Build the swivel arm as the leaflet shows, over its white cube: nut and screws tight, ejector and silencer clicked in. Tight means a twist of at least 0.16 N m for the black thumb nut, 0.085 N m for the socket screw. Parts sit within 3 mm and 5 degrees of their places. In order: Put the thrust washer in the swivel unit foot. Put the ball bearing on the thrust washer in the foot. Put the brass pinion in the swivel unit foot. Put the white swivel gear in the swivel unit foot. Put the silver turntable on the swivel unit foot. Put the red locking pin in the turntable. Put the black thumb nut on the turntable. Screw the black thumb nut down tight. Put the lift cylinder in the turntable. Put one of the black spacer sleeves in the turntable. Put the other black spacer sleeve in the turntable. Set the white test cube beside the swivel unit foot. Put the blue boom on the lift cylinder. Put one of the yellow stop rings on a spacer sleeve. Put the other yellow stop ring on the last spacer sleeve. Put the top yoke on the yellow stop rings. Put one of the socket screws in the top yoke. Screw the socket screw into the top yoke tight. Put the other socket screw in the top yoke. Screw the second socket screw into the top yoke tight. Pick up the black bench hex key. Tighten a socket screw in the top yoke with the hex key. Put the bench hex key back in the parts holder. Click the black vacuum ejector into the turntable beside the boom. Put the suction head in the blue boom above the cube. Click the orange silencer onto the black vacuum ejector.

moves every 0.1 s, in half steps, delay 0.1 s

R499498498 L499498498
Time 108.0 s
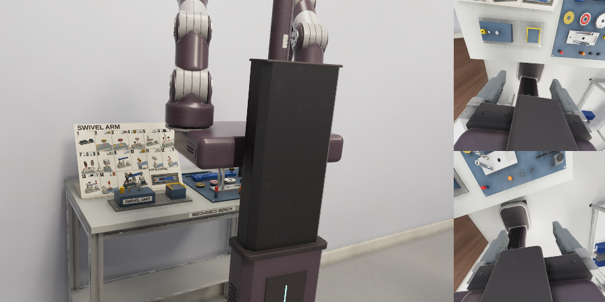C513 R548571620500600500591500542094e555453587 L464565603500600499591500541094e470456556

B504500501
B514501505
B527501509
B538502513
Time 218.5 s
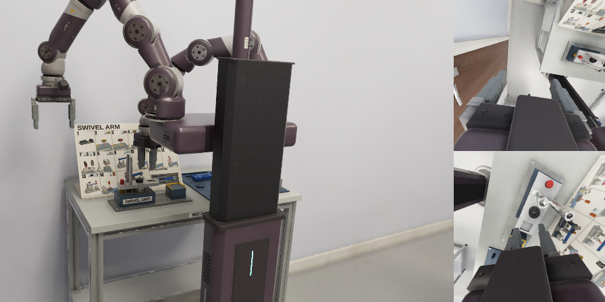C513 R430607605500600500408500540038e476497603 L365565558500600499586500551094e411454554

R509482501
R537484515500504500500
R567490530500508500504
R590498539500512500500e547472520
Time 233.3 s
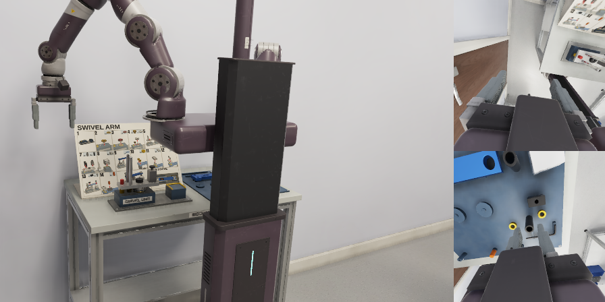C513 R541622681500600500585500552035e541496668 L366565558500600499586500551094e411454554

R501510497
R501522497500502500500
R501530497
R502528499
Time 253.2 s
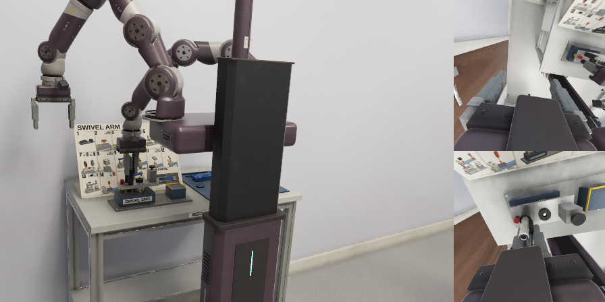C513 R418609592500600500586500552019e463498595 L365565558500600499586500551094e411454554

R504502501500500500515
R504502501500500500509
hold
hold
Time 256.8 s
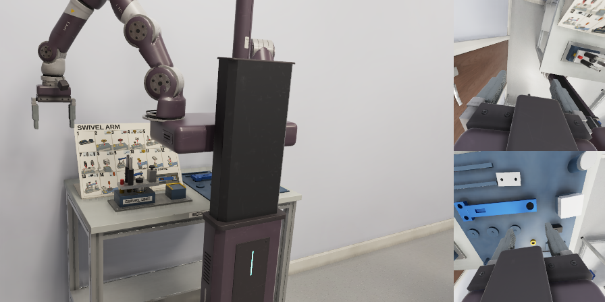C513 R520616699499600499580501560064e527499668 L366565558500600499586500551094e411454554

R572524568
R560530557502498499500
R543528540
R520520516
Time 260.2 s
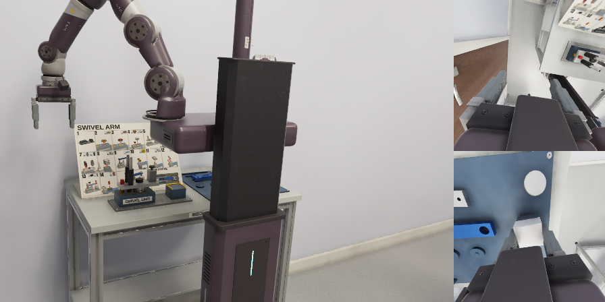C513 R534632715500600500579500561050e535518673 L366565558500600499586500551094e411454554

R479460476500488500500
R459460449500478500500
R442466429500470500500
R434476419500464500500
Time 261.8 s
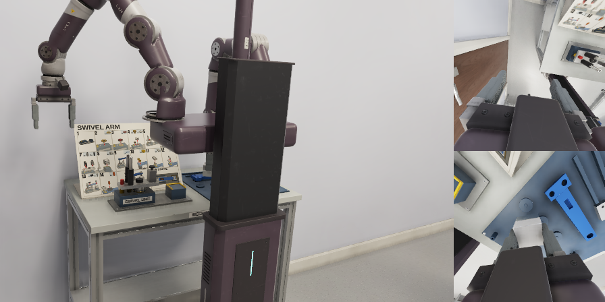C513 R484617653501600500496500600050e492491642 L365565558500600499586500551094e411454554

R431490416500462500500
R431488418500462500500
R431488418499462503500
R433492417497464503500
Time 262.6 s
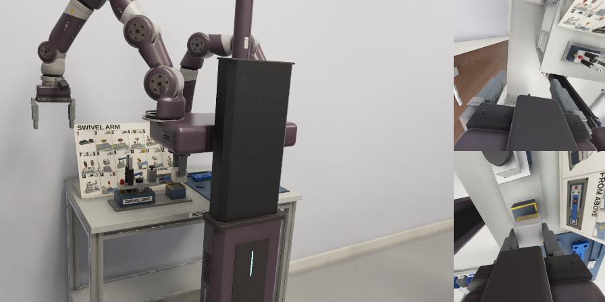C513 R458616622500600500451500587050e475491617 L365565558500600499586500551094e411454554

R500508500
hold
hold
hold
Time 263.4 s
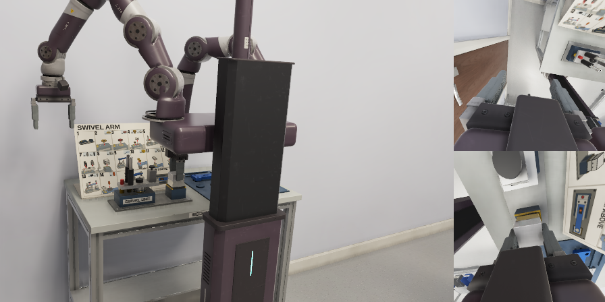C513 R456620620499600499448500586050e474495617 L365565558500600499586500551094e411454554

hold
R502500499
hold
hold
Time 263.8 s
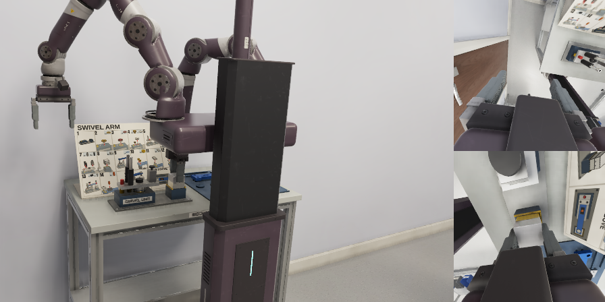C513 R457621621499600499448500586050e473496617 L365565558500600499586500551094e411454554

R502502499500500500514
R502502499500500500508
hold
R502498499
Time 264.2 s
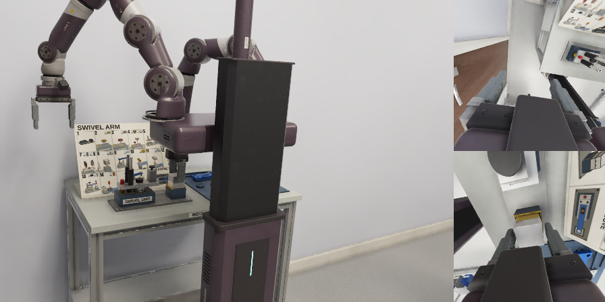C513 R457621620499600499448500586058e473496617 L365565558500600499586500551094e411454554

R502482499
R502458499
R508452510502514499500
R519466530502542499500
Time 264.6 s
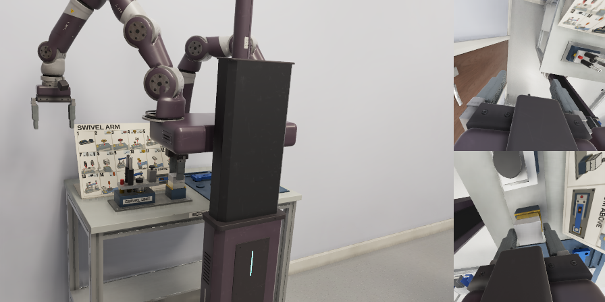C513 R456617621499600499448500586058e475492617 L365565558500600499586500551094e411454554

R525484547500564500490
R527494554500574500500
R529498558500578500500
R528502556500578500500
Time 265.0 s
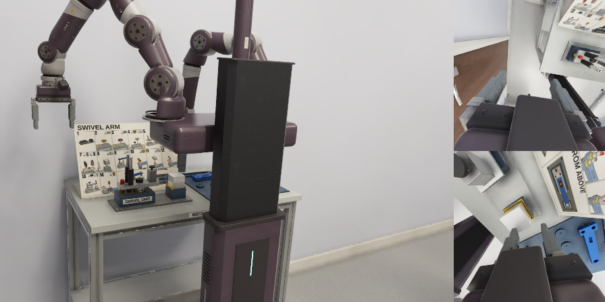C513 R461613629499600500488500599048e479488623 L366565558500600499586500551094e411454554

R530506555500578500500
R530506555502576499500
R530508555502576499500
R530512557500578500500
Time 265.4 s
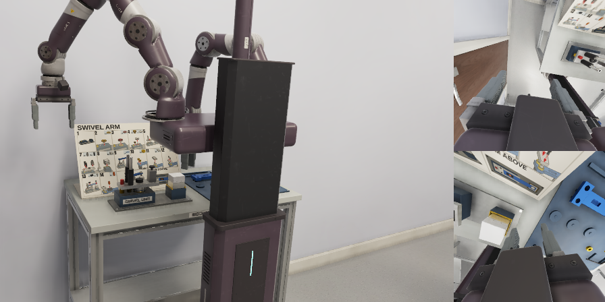C513 R466614642499600500546500589048e483489632 L365565558500600499586500551094e411454554

R529514558500578500500
R528514556500578500500
R530514555500578500500
R530516555502576499500
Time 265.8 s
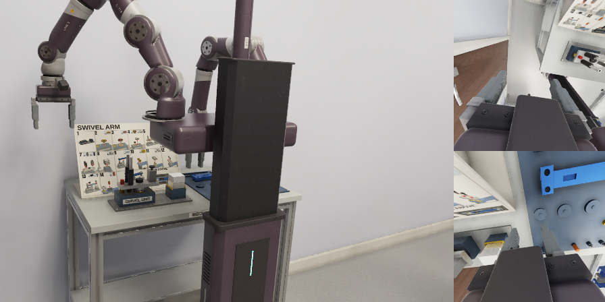C513 R473617656499600500591501541048e489494644 L365565558500600499586500551094e411454554

R528516556502576499500
R528516556500578500500
R528514556500576500500
R530514555502576499500
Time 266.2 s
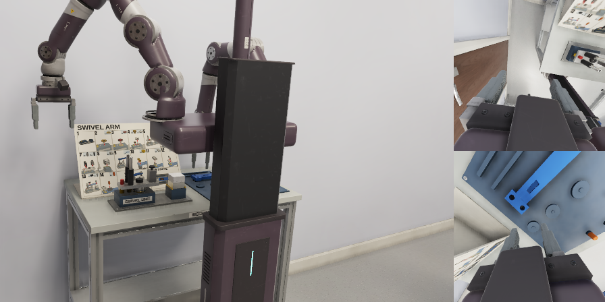C513 R478621669500600500599500483048e494498652 L365565558500600499586500551094e411454554

R530516555502576499500
R528518556502576499500
R527520552500572500500
R523524547500564500500
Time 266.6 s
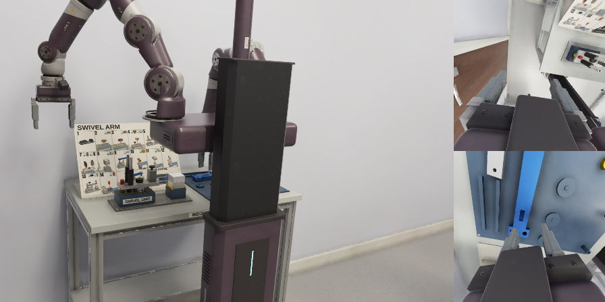C513 R484625681500600500573500432048e500504659 L366565558500600499586500551094e411454554

R517528532502546499500
R509526514
R503518501503504501500
R501506497
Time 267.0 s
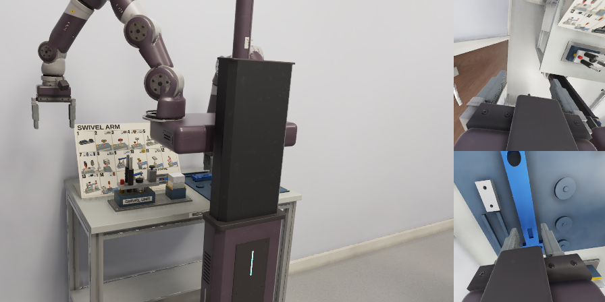C513 R487630687500600499552499414048e501510662 L366565558500600499586500551094e411454554

hold
R502500499500498500500
hold
R502498499
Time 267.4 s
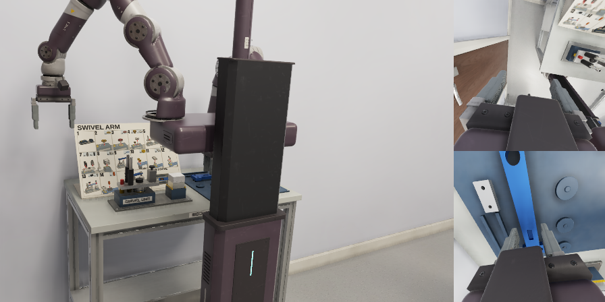C513 R486631687500600500552500414048e501511662 L366565558500600499586500551094e411454554

R502502499
R502514499
R502522499
R503522501
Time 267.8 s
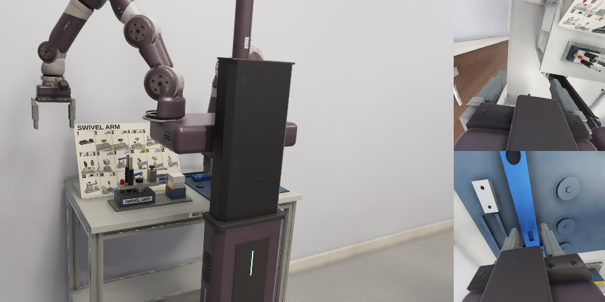C513 R486633687500600500552500415048e501512662 L366565558500600499586500551094e411454554

R503516501
hold
R502500499
R501498497500500500474
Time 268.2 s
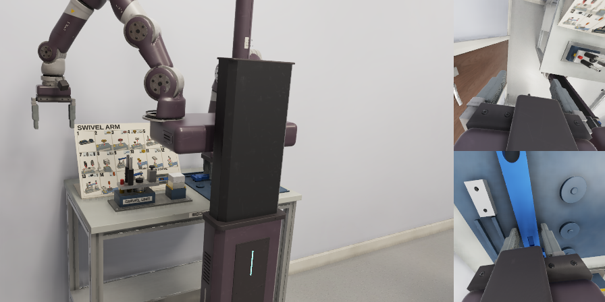C513 R487637687500600500552500415048e501516663 L366565558500600499586500551094e411454554

hold
hold
R503500501
hold
hold
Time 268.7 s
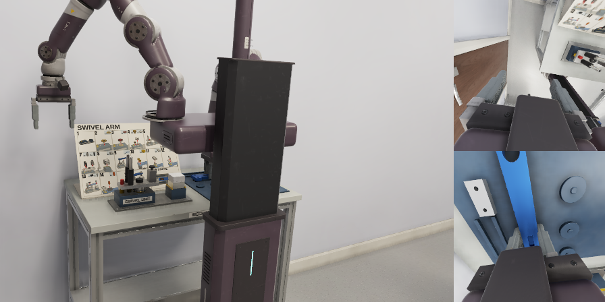C513 R487637687500600500552499415034e501516663 L366565558500600499586500551094e411454554

R502482499
R502464499
R500444500
R501432496
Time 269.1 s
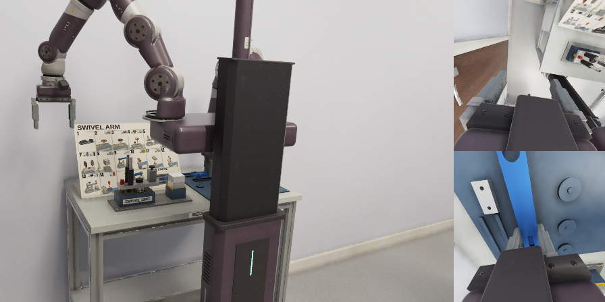C513 R487632687500600500552500415034e501512662 L366565558500600499586500551094e411454554

R489420481
R477412464
R468412452
R464416445
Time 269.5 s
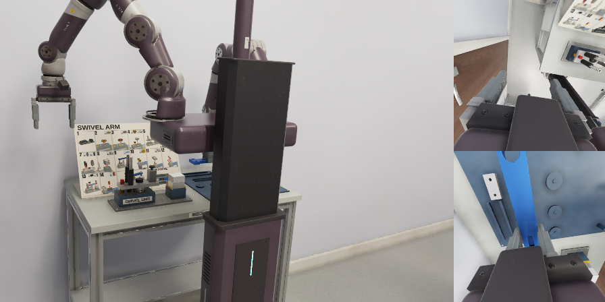C513 R483614682500600500552500414034e500497657 L366565558500600499586500551094e411454554

R458430434
R451444426
R445460420
R441470415
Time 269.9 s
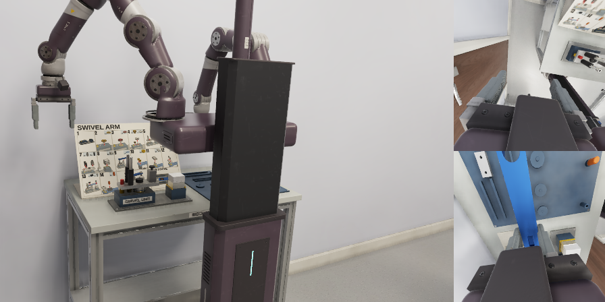C513 R471600665500600500552500414034e494481642 L366565558500600499586500551094e411454554

R440476413
R442478412
R442480412
R443480414
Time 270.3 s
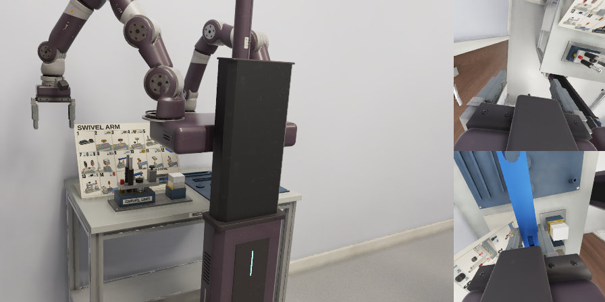C513 R460596648501600500552500414034e489478632 L365565558500600499586500551094e411454554

R442478412
R442478412
R443478414
R440478413
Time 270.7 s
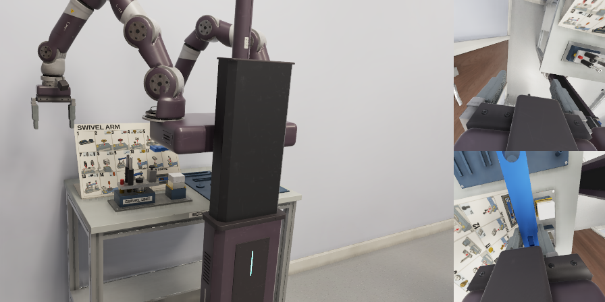C513 R447592630500600500552500414034e483476619 L365565558500600499586500551094e411454554

R442480412498498501500
R443480414
R448490423
R457502437
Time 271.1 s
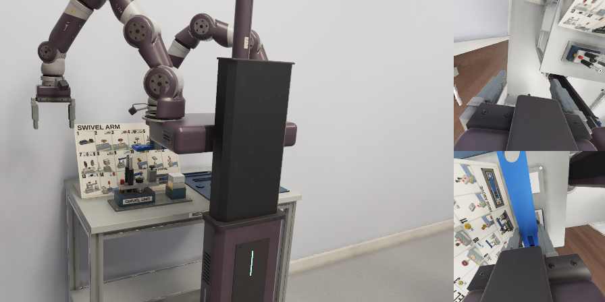C513 R435588611501600500552500415034e478476608 L365565558500600499586500551094e411454554

R479512463
R493514486
hold
R504500501
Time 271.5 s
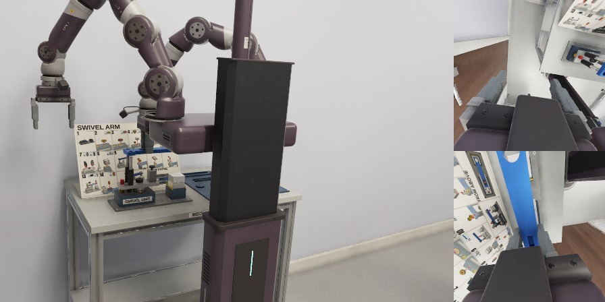C513 R430591604500600499553499415034e474479603 L365565558500600499586500551094e411454554

hold
hold
R502502499
R502508499
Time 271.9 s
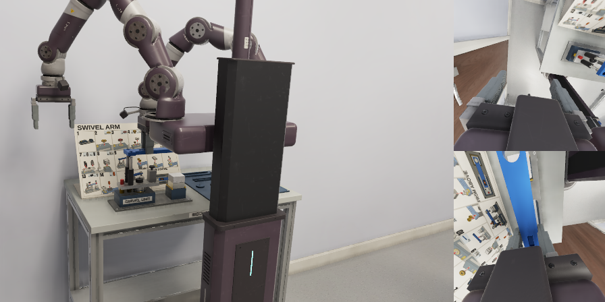C513 R430592604500600499553499415034e474480603 L365565558500600499586500551094e411454554

R504508499
R504506499
R502504499
hold
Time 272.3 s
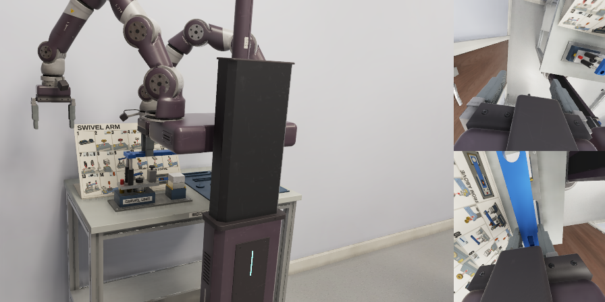C513 R430594604500600499553499415034e473481603 L365565558500600499586500551094e411454554

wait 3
R504496501
hold
hold
R504496499
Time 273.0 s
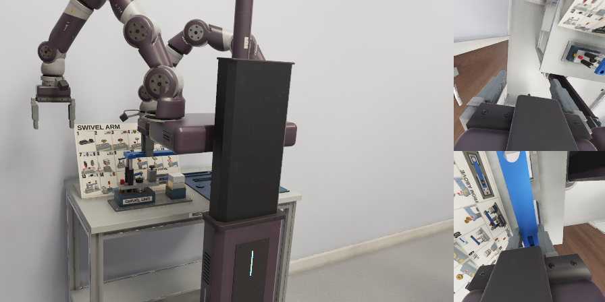C513 R430594605500600499553499415034e473481603 L365565558500600499586500551094e411454554

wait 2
R504512499
R504526501
R504532501
R506534500501500497500
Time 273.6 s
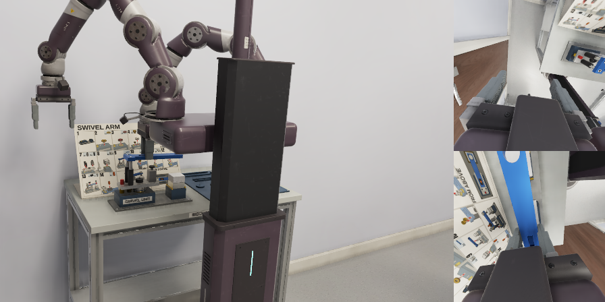C513 R430598605500600499553499415034e472483603 L365565558500600499586500551094e411454554

R504530499
R504524499
R504512499
hold
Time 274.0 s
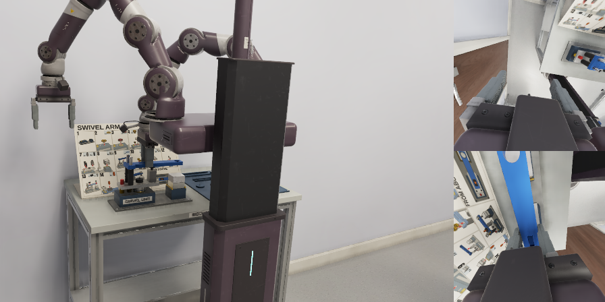C513 R431604605501600500552499415034e469488603 L365565558500600499586500551094e411454554

hold
R504500499500500500514
R504500499500500500508
hold
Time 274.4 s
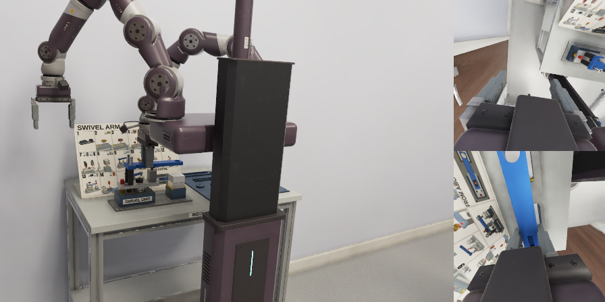C513 R431604605501600500552500415046e469489603 L365565558500600499586500551094e411454554

hold
R503488501
R503472501
R518466511500498500500
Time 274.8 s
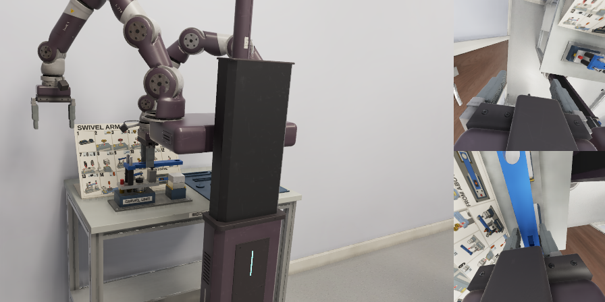C513 R431603605501600500552500415042e469488603 L365565558500600499586500551094e411454554

R548472530500496500500
R576484548500494500494
R591494555500494500500
R594498558500494500500
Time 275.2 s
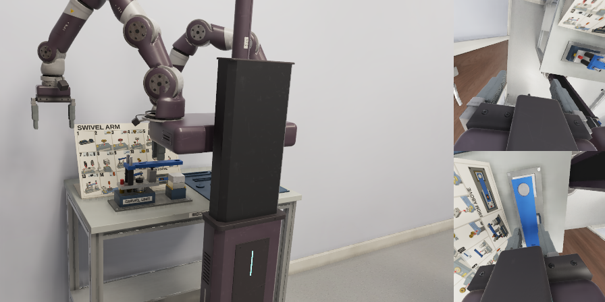C513 R442598612500600500555500417036e475481607 L366565558500600499586500551094e411454554

R597500560502494499500
R597504560502494499500e544488542
R594510558501492497500e544498546 Le504502499
R594520558501492497500
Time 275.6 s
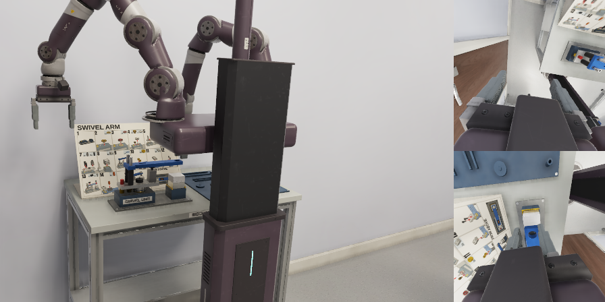C513 R462599626499600500559500419036e484476616 L366565558500600499586500551094e411454554

R592530559502494499500
R591538555499494498500
R589538556499494498500e540530560 Le500498500
R592540557502494499500e556536552 Le498498501
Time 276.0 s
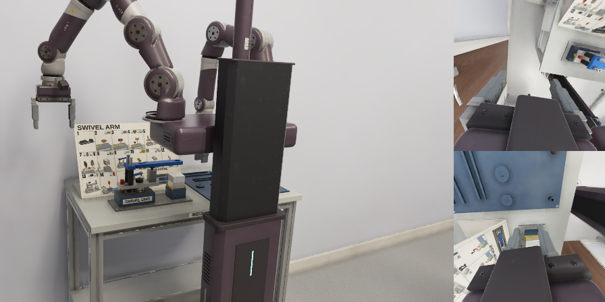C513 R483607640500600499564499423036e495481632 L365565558500600499586500551094e411454554

R592540557502494499500e567540547 Le498498501
R591540555502494499500e574542538 Le498498501
R589540556502494499500e579544528 Le498498501
R589540556500494500500e579544528 Le499498498
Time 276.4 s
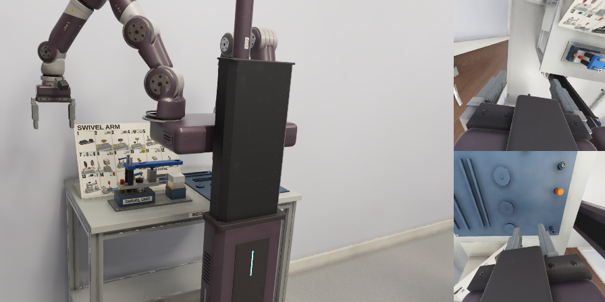C513 R502616652500600500567500426036e509490642 L366565558500600499586500551094e411454554

R590538558502494499500e575542533
R592538559502494499500e571542539 Le504502501
R592540557502494499500
R583542552502494499500
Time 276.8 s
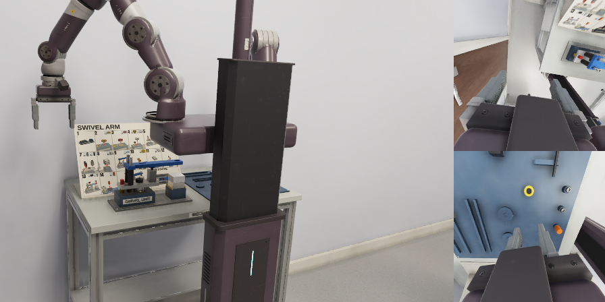C513 R519624664499600499570500428036e521497649 L366565558500600499586500551094e411455554

R570546543502494499500
R548538530
R524524513
R507510502
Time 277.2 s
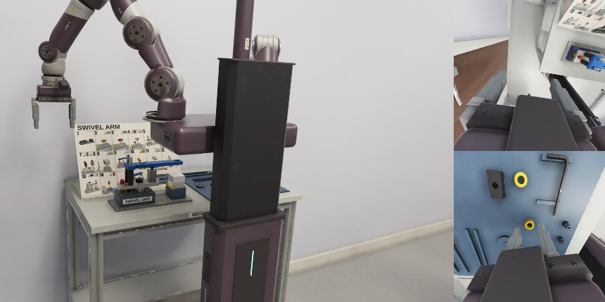C513 R531633672499600499572500431036e533508656 L366564558500600499586500551094e411454554

hold
R501500497
R502500499
hold
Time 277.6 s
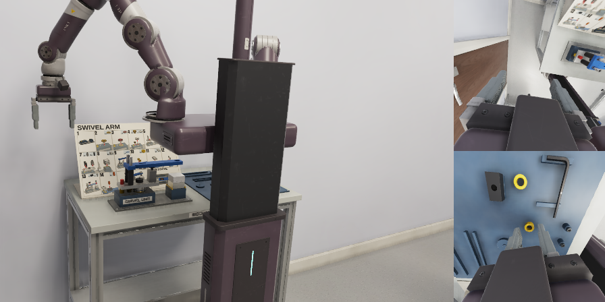C513 R531633672500600500572500431036e533508656 L366565558500600499586500551094e411454554

hold
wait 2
R499500498
hold
hold
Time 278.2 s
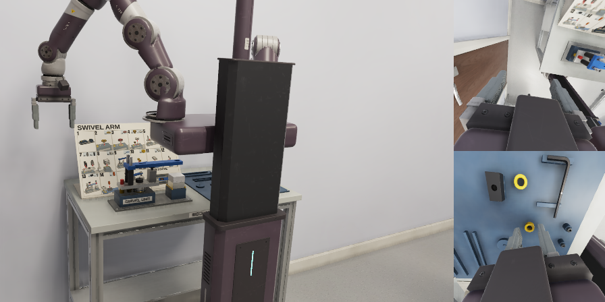C513 R531634672500600500572500431036e533508656 L366565558500600499586500551094e411454554

hold
R502508499
R501518497
R501524497
R502522499
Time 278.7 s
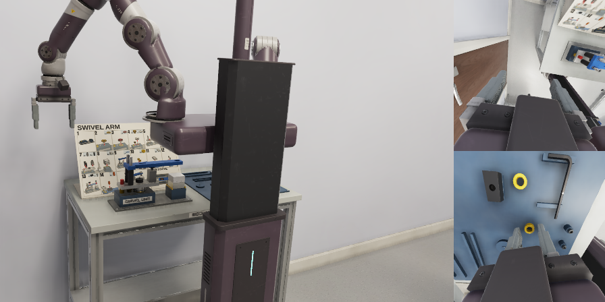C513 R531636672500600500572500431036e533512657 L366565558500600499586500551094e411454554

R502512499
hold
hold
R500498500500500500481
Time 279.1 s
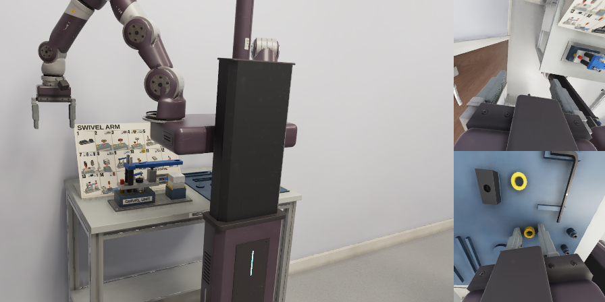C513 R531639672500600500572500431036e533513657 L366565558500600499586500551094e411454554

hold
R502500499
hold
hold
R501500497500500500495
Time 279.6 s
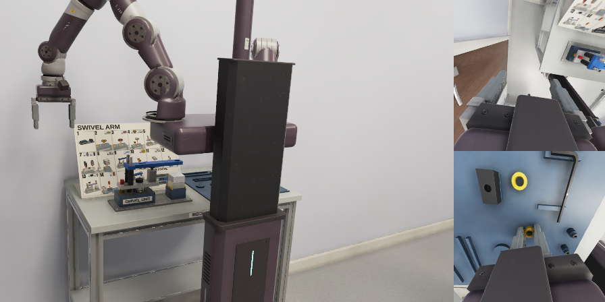C513 R531639672500600500572500431021e533513657 L366565558500600499586500551094e411454554

hold
hold
R502484499
R497468497500498500500
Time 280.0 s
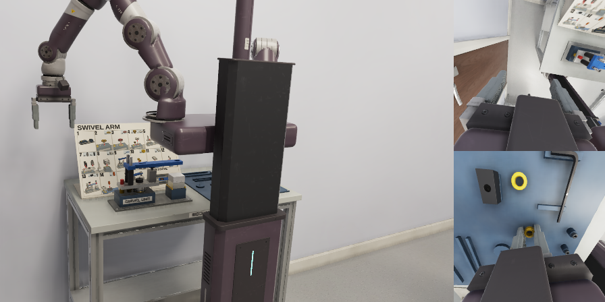C513 R531639672500600500572500431021e533513657 L366565558500600499586500551094e411454554

R473456484500490500500
R448452467500482500500
R431454454500478500500
R421454449498476501500
